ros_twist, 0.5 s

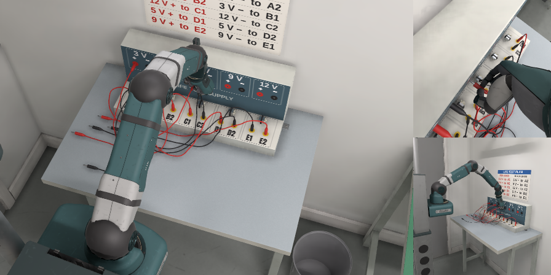R 707 65 144, 17 61 -78, 9 -79 -60, 0, tips 18 36 106, 19 55 108, 7 45 62. Base. Camera -316 -374 1517, 52 20 -83, 36 -93 0

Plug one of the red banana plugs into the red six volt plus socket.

twist: {linear: {x: 0.006, y: -0.001, z: 0.003}, angular: {x: 0.00, y: 0.00, z: 0.00}}
gripper: {position: 0.000}
thumb: {thumb_x: 0.000, thumb_y: 0.000, thumb_z: 0.000}
index: {index_x: 0.000, index_y: 0.000, index_z: 0.000}
middle: {middle_x: 0.000, middle_y: 0.000, middle_z: 0.000}
cmd_vel: {linear: {x: 0.000, y: 0.000}, angular: {z: 0.000}}
